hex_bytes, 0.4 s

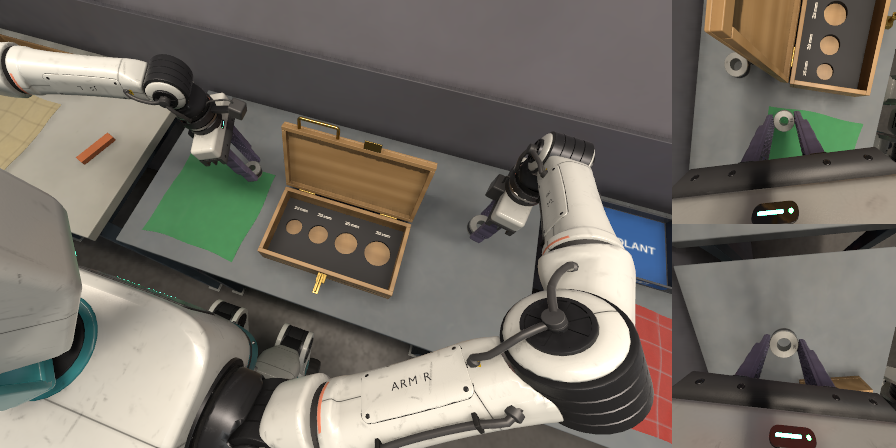R 309 638 243, 1 100 0, -52 0 -85, 52. L -201 619 381, 24 97 0, -3 1 -100, 37. Base. Camera 725, -1 93 36, 100 1 0

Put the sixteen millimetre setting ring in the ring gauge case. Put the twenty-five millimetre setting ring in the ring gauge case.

7EE96F7AE7FE8047A4AFF860AC180F7B980A8FBCC0800800800
